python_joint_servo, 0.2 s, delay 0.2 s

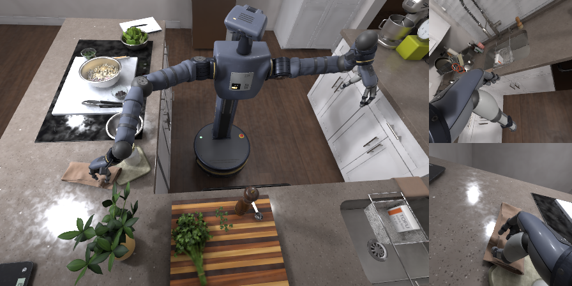R joints 106 58 -121 55 62 -75 118, 600 -685 71, 32 -15 -93, -31 -95 5, 18, tips 15 24 124, 15 70 125, 7 43 74, -10 41 66, -21 39 59. L joints 148 79 -93 108 87 -114 47, 379 440 345, 0 0 -100, -91 -42 0, 96, tips 15 12 123, 21 -106 124, 4 -106 125, -13 -107 122, -28 -104 102. Torso joints 656. Camera 984 -280 965, -52 11 -85, 9 99 7
right.servo_j([1.854, 1.015, -2.116, 0.959, 1.086, -1.302, 2.055])
right.gripper.move(0.018)
right.move_thumb(0.015, 0.024, 0.124)
right.move_index(0.015, 0.070, 0.125)
right.move_middle(0.007, 0.043, 0.074)
right.move_ring(-0.010, 0.041, 0.066)
right.move_little(-0.021, 0.039, 0.059)
left.servo_j([2.576, 1.374, -1.624, 1.889, 1.521, -1.998, 0.813])
left.gripper.move(0.096)
left.move_thumb(0.015, 0.012, 0.123)
left.move_index(0.021, -0.106, 0.124)
left.move_middle(0.004, -0.106, 0.125)
left.move_ring(-0.013, -0.107, 0.122)
left.move_little(-0.028, -0.104, 0.102)
torso.move(0.656)

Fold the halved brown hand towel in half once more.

right.servo_j([1.853, 1.018, -2.107, 0.940, 1.099, -1.295, 2.031])
right.gripper.move(0.022)
right.move_thumb(0.015, 0.019, 0.124)
right.move_index(0.015, 0.074, 0.125)
right.move_middle(0.007, 0.043, 0.075)
right.move_ring(-0.010, 0.040, 0.065)
